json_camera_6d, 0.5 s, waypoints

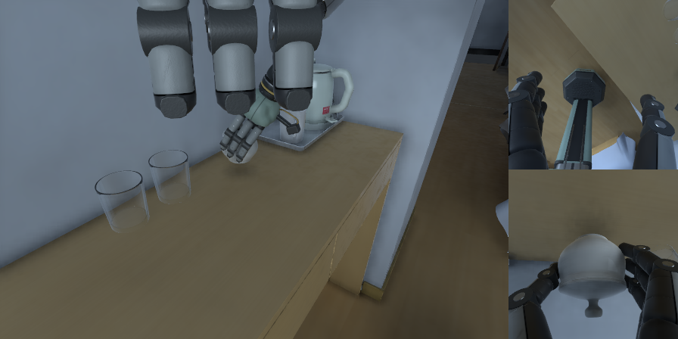R -32 -63 681, -45 66 60, -39 46 -80, 80, tips 0 -51 145, 23 41 146, 0 47 146, -23 40 146. L -18 -73 169, 1 87 50, -15 -49 86, 126, tips 0 76 145, 23 -74 147, 0 -74 147, -23 -74 147. Camera 1162, -1 -87 -50
{"right": {"position": [-0.032, -0.063, 0.681], "rotation": [0.802, 0.595, -0.046, -0.389, 0.462, -0.797], "gripper": 0.080, "thumb": [0.000, -0.051, 0.145], "index": [0.023, 0.041, 0.146], "middle": [0.000, 0.047, 0.146], "ring": [-0.023, 0.040, 0.146]}, "left": {"position": [-0.018, -0.073, 0.169], "rotation": [-0.989, 0.084, -0.123, -0.149, -0.492, 0.858], "gripper": 0.126, "thumb": [0.000, 0.076, 0.145], "index": [0.023, -0.074, 0.147], "middle": [0.000, -0.074, 0.147], "ring": [-0.023, -0.074, 0.147]}}

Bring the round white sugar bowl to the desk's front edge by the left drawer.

{"right": {"position": [-0.033, -0.068, 0.677], "rotation": [0.808, 0.587, -0.050, -0.389, 0.468, -0.794], "gripper": 0.066, "thumb": [0.000, -0.016, 0.139], "index": [0.023, 0.021, 0.143], "middle": [0.000, 0.029, 0.146], "ring": [-0.023, 0.020, 0.144]}, "left": {"position": [-0.018, -0.073, 0.169], "rotation": [-0.989, 0.083, -0.124, -0.149, -0.493, 0.857], "gripper": 0.126, "thumb": [0.000, 0.076, 0.145], "index": [0.023, -0.074, 0.147], "middle": [0.000, -0.074, 0.147], "ring": [-0.023, -0.074, 0.147]}}
